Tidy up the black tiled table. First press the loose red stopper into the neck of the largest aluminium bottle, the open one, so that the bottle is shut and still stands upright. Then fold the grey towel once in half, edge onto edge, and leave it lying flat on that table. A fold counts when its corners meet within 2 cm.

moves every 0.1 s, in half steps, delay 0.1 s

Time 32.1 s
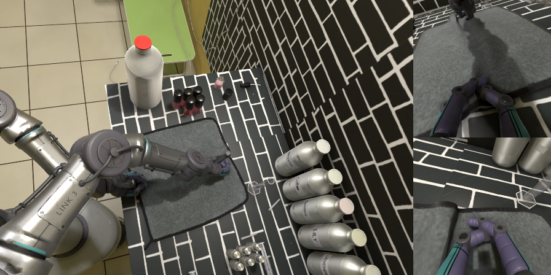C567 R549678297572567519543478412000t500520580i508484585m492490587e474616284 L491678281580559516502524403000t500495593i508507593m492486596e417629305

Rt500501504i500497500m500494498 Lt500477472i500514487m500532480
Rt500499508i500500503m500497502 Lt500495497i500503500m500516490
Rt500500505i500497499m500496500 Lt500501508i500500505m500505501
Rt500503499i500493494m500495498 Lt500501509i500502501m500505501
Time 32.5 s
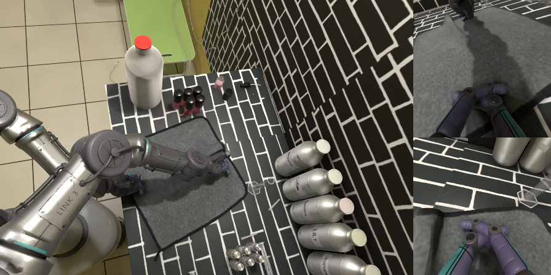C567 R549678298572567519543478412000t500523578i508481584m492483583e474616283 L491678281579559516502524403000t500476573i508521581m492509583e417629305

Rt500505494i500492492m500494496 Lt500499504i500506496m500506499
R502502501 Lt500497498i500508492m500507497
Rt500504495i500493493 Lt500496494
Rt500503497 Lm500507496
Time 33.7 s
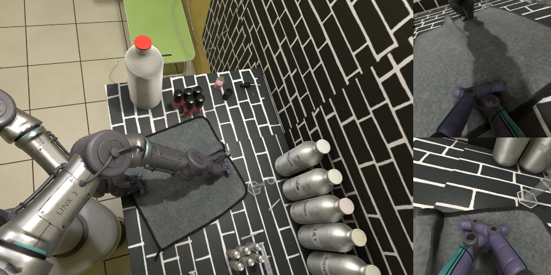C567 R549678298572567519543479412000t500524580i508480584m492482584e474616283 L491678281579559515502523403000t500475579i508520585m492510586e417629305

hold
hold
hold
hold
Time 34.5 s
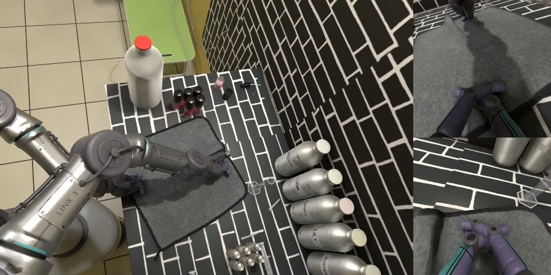C567 R549678298572567519543479412000t500524580i508480584m492482584e474616283 L491678281579559515502523403000t500476579i508520585m492510586e417629305

Rt500503496
Rt500503497
Lt500497498
hold
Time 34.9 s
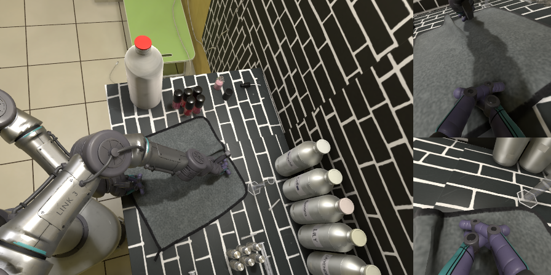C567 R549678298572567519543479412000t500524579i508480584m492482584e474616283 L491678281579559515502523403000t500476579i508520585m492510586e417629305

Rt500504496
Lt500497496
Rt500504495
Rt500503496
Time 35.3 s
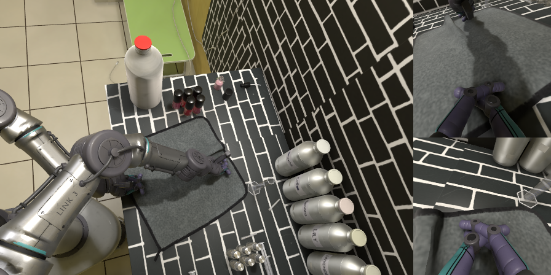C567 R549678298572567519543479412000t500524579i508480584m492482584e474616283 L491678281579559515502523403000t500476579i508520585m492510586e417629305

Lt500497497
Rt500503497 Lt500498498
hold
hold
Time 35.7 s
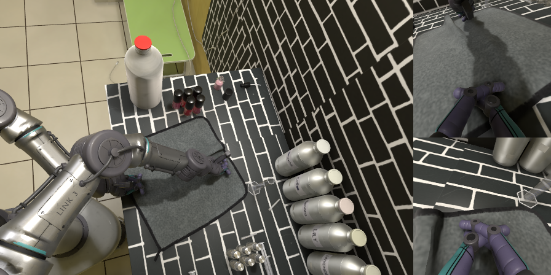C567 R549678298572567519543479412000t500524579i508480584m492482584e474616283 L491678281579559515502523403000t500476578i508520585m492510586e417629305

Rt500504496
hold
Lt500497498
Rt500503496 L501502503
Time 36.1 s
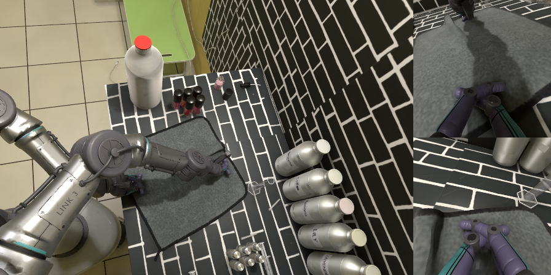C567 R549678298572567519543479412000t500524579i508480584m492482584e474616283 L491678281579559515502523403000t500476579i508520585m492510586e417629305

L498502510
L497502518
L494502526t500497496m500505497
R500498500 L492500529t500497496
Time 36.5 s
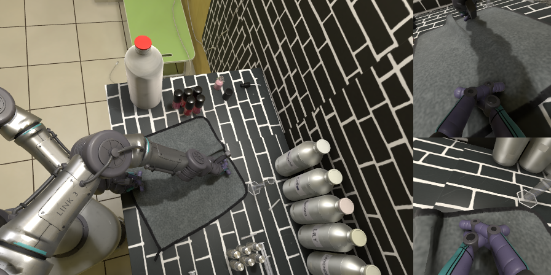C567 R549678298572567519543479412000t500524579i508480584m492482584e474616283 L490678284579559515502523403000t500476579i508520585m492512585e416629306

R500488500 L492496529
R499476502t500501499i500497497m500498499 L493486523t500497497
R497464503t500488510i500515508m500515508 L496470509m500505497
R493458508502498501500t500468517i500539513m500538512 L499460497498496499500t500499499i500503496m500503498
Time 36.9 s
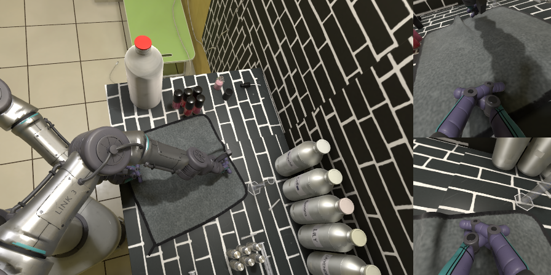C567 R549674298572567519543479412000t500523579i508481585m492483586e474614284 L489676289579559516502523403000t500476579i508520585m492511587e414627310

R484460517506496502500t500451517i500547511m500542511 L501456487494492498500t500513510i500486508m500489506
R477462525507496503500t500448515m500542508 L502454479492488499500t500533518i500461513m500473510
R472462526509494504500t500463508i500530503 L502452475490486498500t500550517i500453511m500463509
R475466524508494501500t500481500 L502456475490486498500t500550515
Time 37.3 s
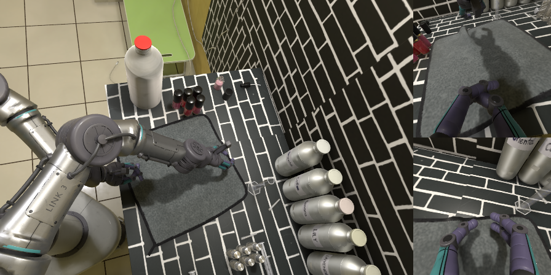C567 R546667301571567522545482412016t500489596i508516597m492516597e471606286 L489667287579559518507520402000t500480581i508514588m492504591e415622312

R481474520506496500500i500506499 L501466481493488497500i500470502m500473502e505498493
R488484513504498501500 L501478487494492498500t500519500
R493492506 L500490494m500494499
R497496501t500499500
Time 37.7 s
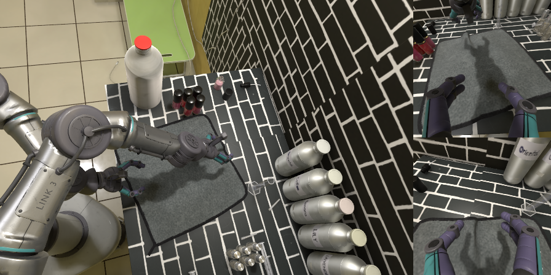C567 R542661306569567528548487413049t500470596i508530597m492530597e467601288 L489660282578559521516513402046t500529597i508472597m492471597e417621310

hold
R500500500
hold
hold
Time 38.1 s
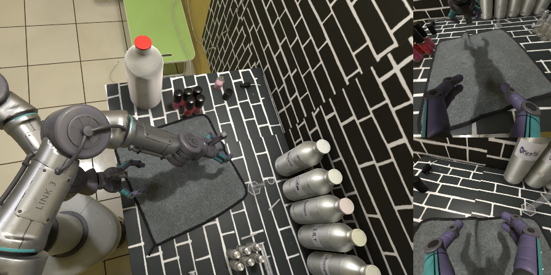C567 R542661306569567528548487413050t500469596i508530597m492530597e467601288 L490660282578559521516513402049t500531596i508470597m492470596e417621310

R501512498502498501500t500497500i500503500m500503500
R501528498502496501500
R501546498502492501500
R501556496502490501500
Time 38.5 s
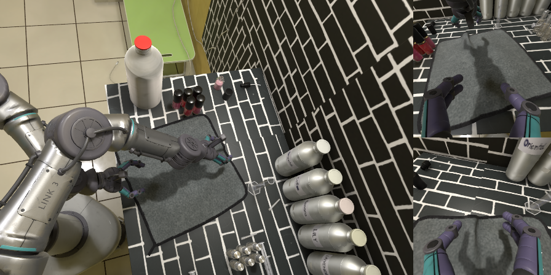C567 R542665306568567530550488414054t500467596i508532597m492532597e467604288 L490660282578559521516513402049t500531596i508470597m492470596e417621310

R501552496500492500500
R501540498500496500500
R500528500
R500520500
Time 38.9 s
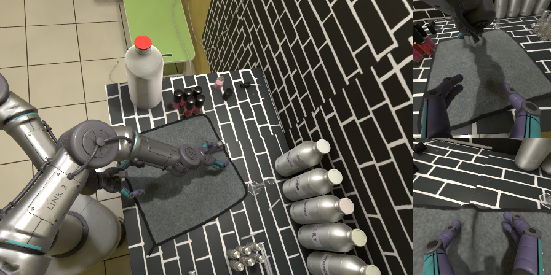C567 R542675306566567534554488417056t500466596i508533597m492533597e468614286 L490660282578559521516513402049t500531596i508470597m492470596e417621310

R500514500
R500510500t500502500i500498500m500499500
R498506499500498500500t500506500i500496500m500496500
R500506500498498499500t500518498i500487499m500487499
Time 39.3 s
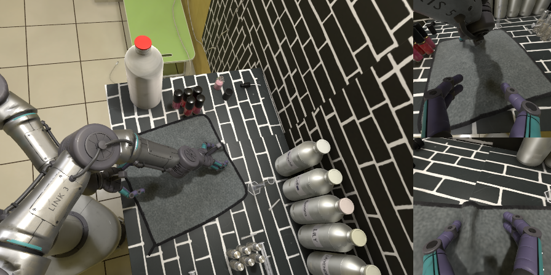C567 R542677306566567534554489417055t500467596i508533597m492533597e469616285 L489660282578559521516513402049t500531596i508470597m492470596e417621310

R501506498496498499500t500532491i500476496m500475496
R500506496496498499500t500542478i500466489m500465489
R500504500496498499500t500534478i500469487m500467487
R499504502496498499500t500518487i500480490m500476489
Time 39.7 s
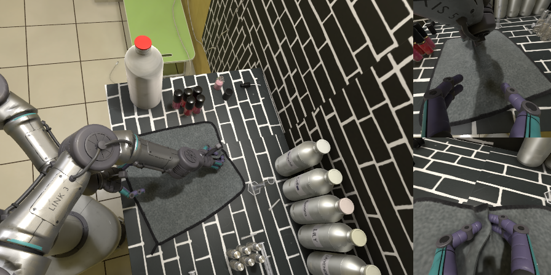C567 R542678305566566534555488417009t500494590i508512594m492516595e469617285 L489660282578559521516513402049t500531596i508470597m492470596e417621310

R499502502496496499500t500508496i500490496m500487495
Rt500495505i500500501m500497501
R500502500498496499500t500482508i500510503m500508503
R500502500496496499500t500483508i500508503m500506503
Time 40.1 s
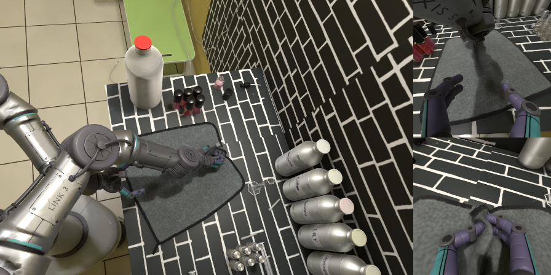C567 R542678306566566534557485419002t500497589i508510594m492512594e468617285 L489660282578559521516513402049t500531596i508470597m492470596e417621310

R500504500496496499500t500482506i500509503m500508503
R500504500496496499500t500495503i500501502m500503503
R500504500494496498500t500502500i500497499m500499500
R500504500493494497500t500514495i500487496m500489497
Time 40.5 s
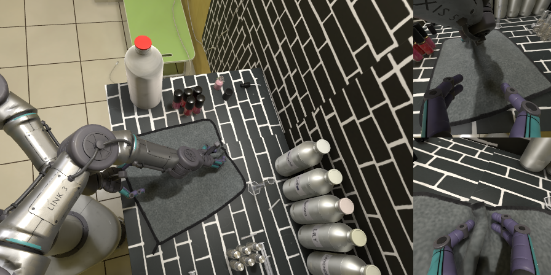C567 R542678306566566534559482421021t500485595i508517597m492517597e468618285 L489660282578559521516513402049t500531596i508470597m492470596e417621310

Rt500526484i500477489m500477489
R500504500496498500500t500531473i500471483m500469482
R498504499497498501500t500523481i500478488m500474486
Rt500523480i500478487m500474485
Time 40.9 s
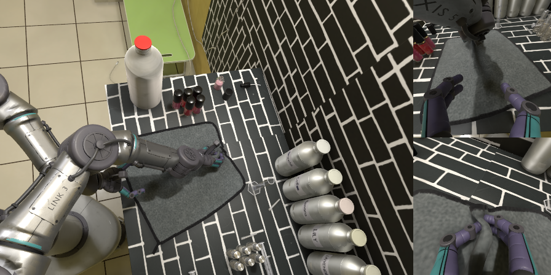C567 R542678306566567534561478424001t500496591i508507593m492510594e468618285 L489660282578559521516513402049t500531596i508470597m492470596e417621310

Rt500523479i500478486m500474484
R500502500500500500500
Rm500473484
hold
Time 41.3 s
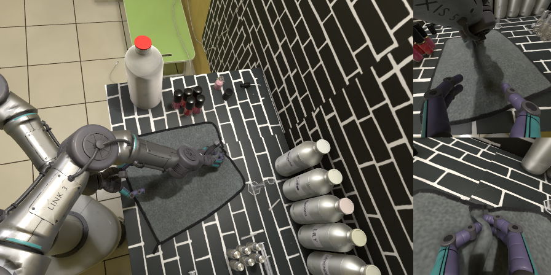C567 R542678306566567534561478424000t500497591i508506593m492510594e468618285 L489660282578559521516513402049t500531596i508470597m492470596e417621310

Rt500524478i500478485
Rm500474483
hold
Ri500477485m500473483
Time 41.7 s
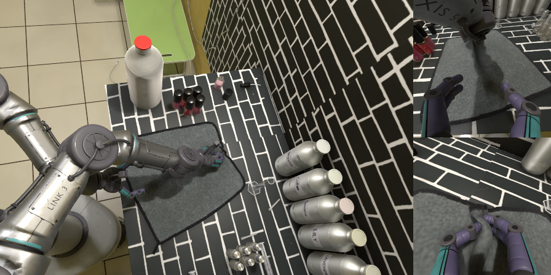C567 R542678305566567534561478424000t500497591i508506593m492509595e468618285 L489660282578559521516513402049t500531596i508470597m492470596e417621310

hold
hold
hold
hold
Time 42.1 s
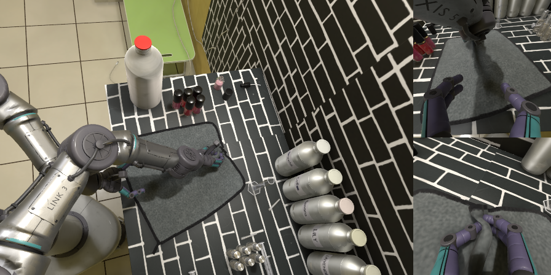C567 R542678305566567534561478424000t500497591i508506594m492509595e468618285 L489660282578559521516513402049t500531596i508470597m492470596e417621310

R499502502
R499496502
R500488500
R501480496500502500500
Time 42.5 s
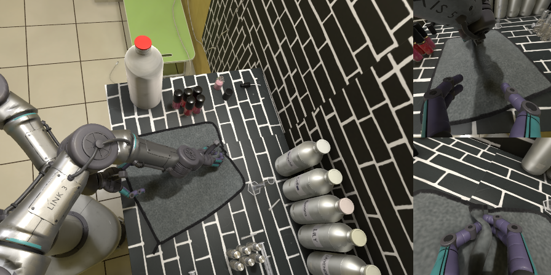C567 R542677306566567534561478424000t500497591i508506594m492509595e468618285 L490660282578559521516513402049t500531596i508470597m492470596e417621310

R502474490499506502500
R503472482499510504500t500525477
R505472478499512504500
R505472476499514502500m500474482
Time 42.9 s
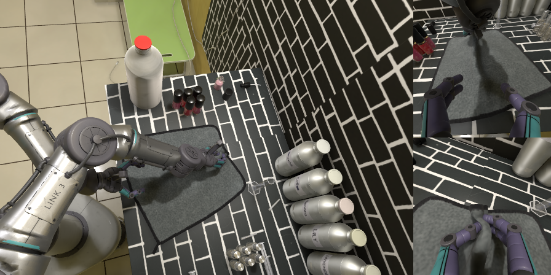C567 R543672303567568530557478421000t500497591i508506594m492508595e468613287 L490660282578559521516513402049t500531596i508470597m492470596e417621310

R506476481499512502500i500477484
R503484488499508502500m500473482
R503492493499506502500
R501496496
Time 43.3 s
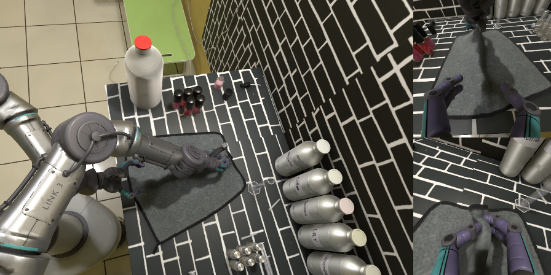C567 R544667299568569524551479417000t500497591i508506594m492508595e468607287 L490660282578559521516513402049t500531596i508470597m492470596e417621310

Rm500473481
hold
hold
L501512492500498500500t500503500i500497500m500497500
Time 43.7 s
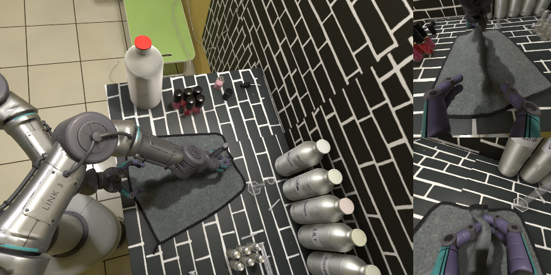C567 R544667299568569524551479417000t500497591i508506594m492508595e469606287 L490660282578559521516513402049t500531596i508470597m492470596e417621310

L502530486499496497500t500507500i500493500m500494500
L502548479500492496500t500508500i500492500m500492500
L502556475498490495500e501550460
L503552477498492495500e492556460
